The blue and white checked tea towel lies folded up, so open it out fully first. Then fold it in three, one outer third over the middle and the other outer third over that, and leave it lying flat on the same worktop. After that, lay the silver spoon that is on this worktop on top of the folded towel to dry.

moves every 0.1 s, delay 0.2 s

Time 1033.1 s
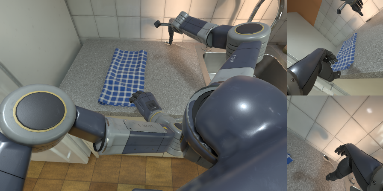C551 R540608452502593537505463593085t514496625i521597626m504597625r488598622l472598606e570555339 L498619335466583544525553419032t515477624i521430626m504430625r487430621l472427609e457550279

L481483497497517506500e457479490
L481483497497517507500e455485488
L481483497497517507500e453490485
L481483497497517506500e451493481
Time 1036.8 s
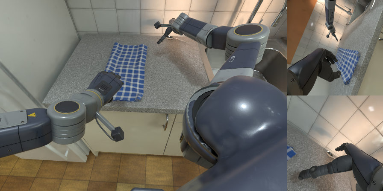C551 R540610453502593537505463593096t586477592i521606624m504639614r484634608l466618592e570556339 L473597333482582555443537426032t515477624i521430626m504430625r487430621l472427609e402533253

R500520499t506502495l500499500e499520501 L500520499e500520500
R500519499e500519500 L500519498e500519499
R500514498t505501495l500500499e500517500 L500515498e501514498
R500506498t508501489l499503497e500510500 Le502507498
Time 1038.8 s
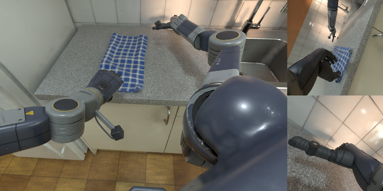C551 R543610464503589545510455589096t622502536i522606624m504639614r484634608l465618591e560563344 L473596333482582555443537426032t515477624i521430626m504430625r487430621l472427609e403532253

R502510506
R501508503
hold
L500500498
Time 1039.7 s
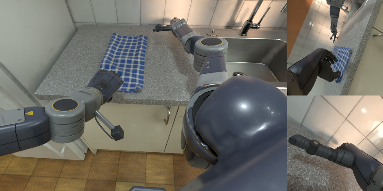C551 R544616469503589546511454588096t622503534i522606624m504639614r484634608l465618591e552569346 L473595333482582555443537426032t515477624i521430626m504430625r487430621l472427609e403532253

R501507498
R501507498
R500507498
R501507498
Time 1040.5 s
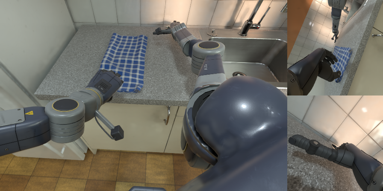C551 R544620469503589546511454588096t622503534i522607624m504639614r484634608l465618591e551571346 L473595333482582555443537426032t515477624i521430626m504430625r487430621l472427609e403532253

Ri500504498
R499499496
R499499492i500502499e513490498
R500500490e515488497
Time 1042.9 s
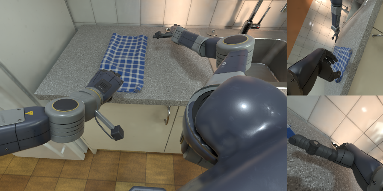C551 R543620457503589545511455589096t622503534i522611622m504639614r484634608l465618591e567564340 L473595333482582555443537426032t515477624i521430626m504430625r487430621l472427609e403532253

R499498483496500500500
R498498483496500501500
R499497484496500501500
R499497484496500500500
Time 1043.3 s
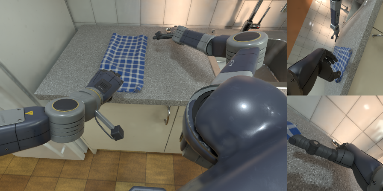C551 R543619450502592540511460591096t622503534i522611622m504639614r484634608l465618591e572560338 L473595333482582555443537426032t515477624i521430626m504430625r487430621l472427609e403532253

R499498485497500500500
R499499490498500501500
hold
hold
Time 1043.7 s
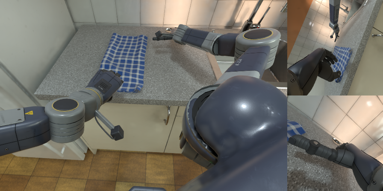C551 R543618444502594535512465593096t622503534i522611622m504639614r484634608l465618591e575557335 L473595333482582555443537426032t515477624i521430626m504430625r487430621l472427609e403532253

hold
Ri499492503m500486508r502487509
hold
Rm500486508r502487508
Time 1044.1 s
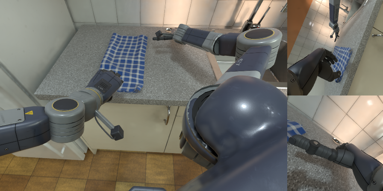C551 R542618443501594534512466593096t622503534i522610622m504639614r484634608l465618591e576556335 L473595333482582555443537426032t515477624i521430626m504430625r487430621l472427609e403532253

Rm500485506r502486507
Rm500486505r501488505
Rr501490503
Rm500493501r500494501
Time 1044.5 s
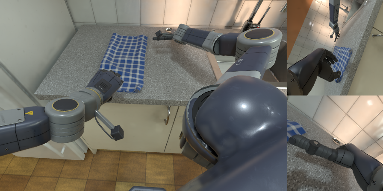C551 R542618443501594534512466593092t622503534i521603625m504619624r487615619l465618591e576556335 L473595333482582555443537426032t515477624i521430626m504430625r487430621l472427609e403532253

Rm500495500r500495500
Rm500495500r500495500
Rm500495499
Rm500495499
Rm500496499
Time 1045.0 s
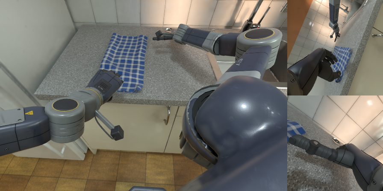C551 R542618443501594534512466593087t622503534i521603625m504609626r487606621l465618591e576556335 L473595333482582555443537426032t515477624i521430626m504430625r487430621l472427609e403532253

R500499499
R502492502502501499500
R505485506503501499500e498492501
R507484512504501500500e495492503
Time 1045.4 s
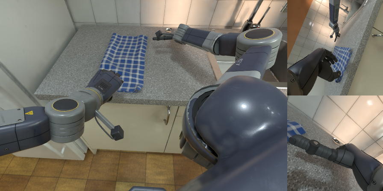C551 R543618443501594535512465593084t622503534i521603625m504603625r487603621l465618591e576556335 L473595333482582555443537426032t515477624i521430626m504430625r487430621l472427609e403532253

R508487517505501500500e492499506
R509493523504502500500
R510497526504502500500
R510500526504501500500
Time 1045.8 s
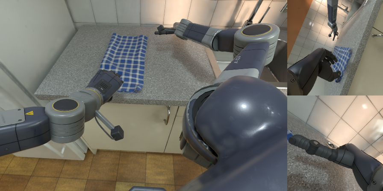C551 R545612449502592540513460591084t622503534i521603625m504603625r487603621l465618591e574554336 L473596333482582555443537426032t515477624i521430626m504430625r487430621l472427609e403532253

R511501525504501500500
R509502522503501500500
R507504517503501500500
R505508511
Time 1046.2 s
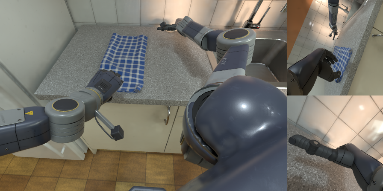C551 R550611461503590544515456588084t622503534i521603625m504603625r487603621l465618591e565560341 L473595333482582555443537426032t515477624i521430626m504430625r487430621l472427609e403532253

R504512506
R502508502
hold
hold
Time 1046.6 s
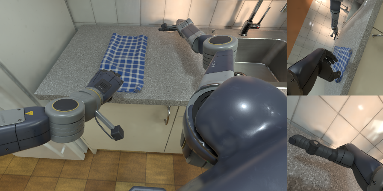C551 R552616467503589546516454587084t622503534i521603625m504603625r487603621l465618591e558566344 L473595333482582555443537426032t515477624i521430626m504430625r487430621l472427609e403532253

hold
hold
R499504499
R499508499
R499509498
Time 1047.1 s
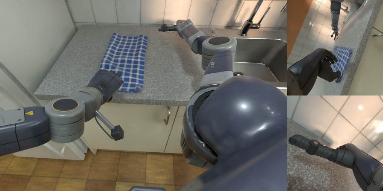C551 R552616467503589546516454587084t622503534i521603625m504603625r487603621l465618591e557567344 L473595333482582555443537426032t515477624i521430626m504430625r487430621l472427609e403532253

R499507497
R499503494499500500500
R500500491e511491496
R500499488498500500500i501500500e513486496
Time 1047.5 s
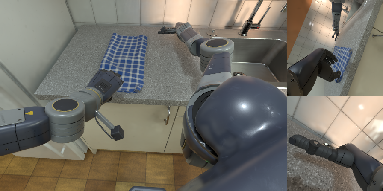C551 R552619467503589546516454587084t622503534i521603625m504603625r487603621l465618591e557569344 L473595333482582555443537426032t515477624i521430626m504430625r487430621l472427609e403532253

R500499485497500501500i501499500e516487494
R499498483496500501500
R499498481496500501500
R499497480496500501500
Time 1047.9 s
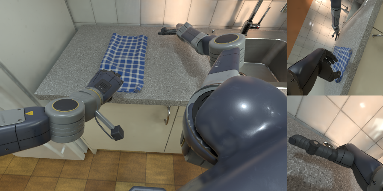C551 R552619462503590543516457589084t622503534i521602625m504603625r487603621l465618591e562564343 L473596333482582555443537426032t515477624i521430626m504430625r487430621l472427609e403532253

R499498480496500501500
R498498481496500500500
R498498483496500500500
R499498490i499500500
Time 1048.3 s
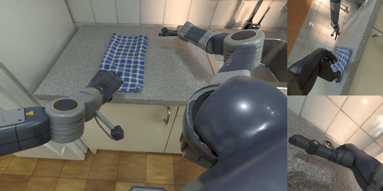C551 R551618453502593538517463591084t622503534i522602625m504603625r487603621l465618591e570560339 L473596333482582555443537426032t515477624i521430626m504430625r487430621l472427609e403532253

R500499496
hold
hold
R500501505500502500500
R499501512501504500500
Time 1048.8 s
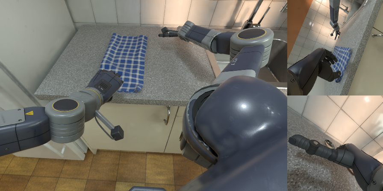C551 R551618450502594535517465592084t622503534i521602625m504603625r487603621l465618591e573557337 L473596333482582555443537426032t515477624i521430626m504430625r487430621l472427609e403532253

R496501515502505500500
R495500514502506500500
R493500511501506500500
R490500510501505499500
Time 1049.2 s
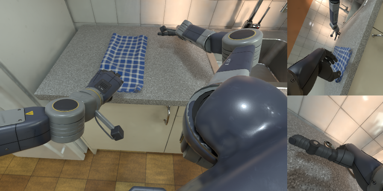C551 R551618454503593535520465591084t622503534i521602625m504603625r487603621l465618591e568560340 L473596333482582555443537426032t515477624i521430626m504430625r487430621l472427609e403532253

R488500510502504499500
R488500507501504500500
R489500499e490495504
R489499491e502492500
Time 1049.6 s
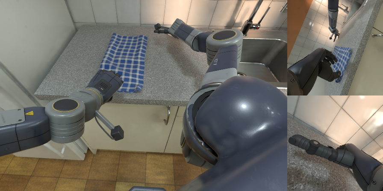C551 R546618460507593537528463588084t622503534i521602625m504603625r487603621l465618591e558562344 L473596333482582555443537426032t515477624i521430626m504430625r487430621l472427609e403532253

R491499488499500500500e507493497
R491498489498499501500e506494499
R491498489497498501500e505492498
R490499488497498501500e506494498
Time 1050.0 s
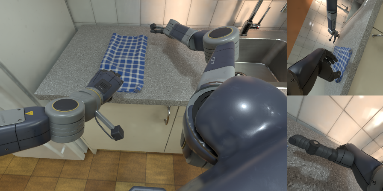C551 R542618458507593536530463588084t622503534i521602625m504603625r487603621l465618591e557560345 L473595333482582555443537426032t515477624i521430626m504430625r487430621l472427609e403532253

R490498486497498501500e507493497
R491498486496499501500
R495499491
R498499496
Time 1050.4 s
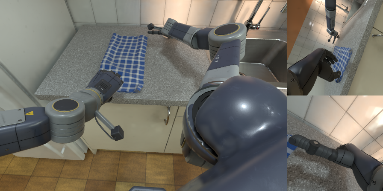C551 R537618453505595532528468590084t622503534i521602625m504603625r487603621l465618591e560557344 L473595333482582555443537426032t515477624i521430626m504430625r487430621l472427609e403532253

hold
R500500499
R499500498500499500500
R498499496499499500500
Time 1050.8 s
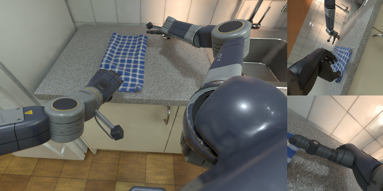C551 R536617451504595530528470591084t622503534i521602625m504603625r487603621l465618591e561555343 L473595333482582555443537426032t515477624i521430626m504430625r487430621l472427609e403531253

R497498493498498501500
R496497487497496501500
R496497482496493501500
R497497480496490501500
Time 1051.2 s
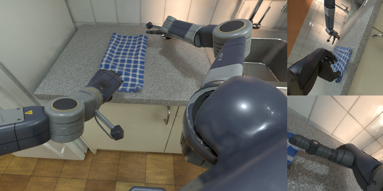C551 R536617450504596529527471592084t622503534i521602625m504603625r487603621l465618591e562555343 L473595333482582555443537426032t515477624i521430626m504430625r487430621l472427609e403531253

R498498479496489501500
R499498480496489501500
R500498482496490501500
R501498484497493500500e512494491
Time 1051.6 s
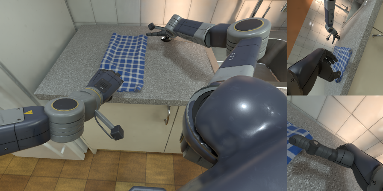C551 R534616443499597524516477596084t622503534i521602625m504603625r487603621l465618591e570552338 L473595333482582555443537426032t515477624i521430626m504430625r487430621l472427609e403531253

R501498487498495500500e508494494
R501496494499497500500e504497497
R500492500499499500500e499496500
R501480503495499499500
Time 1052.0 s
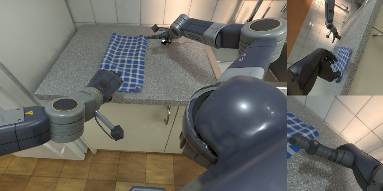C551 R534615435496598518503482598084t622503534i521602625m504603625r487603621l465618591e576550334 L473595333482582555443537426032t515477624i521430626m504430625r487430621l472427609e403532253

R501470503490497497500
R500467505489496496500
R500471506490495497500
R500483504493497498500
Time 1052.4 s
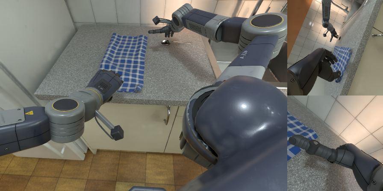C551 R534607436498599510500490599084t622503534i521602625m504603625r487603621l465618591e573548336 L473595333482582555443537426032t515477624i521430626m504430625r487430621l472427609e403532253

R500495500
hold
hold
Rt500499504i501500500
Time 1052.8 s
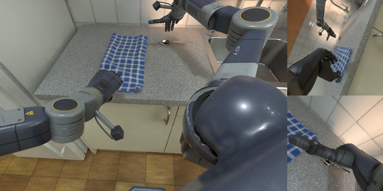C551 R534599437500600499495501600084t622503534i521602625m504603625r487603621l465618591e567546339 L473595333482582555443537426032t515477624i521430626m504430625r487430621l472427609e403532253

Rt490489531i501501500r500492501l500499501
Rt469481557i502503499m501502500r500469496l503480512
Rt441479569i502503499m501503500r502441471l510441509
Rt415491558m502503500r502449452l513425480
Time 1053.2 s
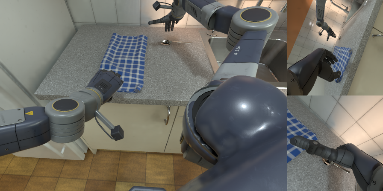C551 R534599437501600500495500600082t623505538i521602625m504603625r487603621l465618591e567546339 L473595333482582555443537426032t515477624i521430626m504430625r487430621l472427609e403532253

Rt427502534m501502500r503471451l508444458
Ri501501500
Rt483504503l504498483
Rt490502500r500500497l501500495
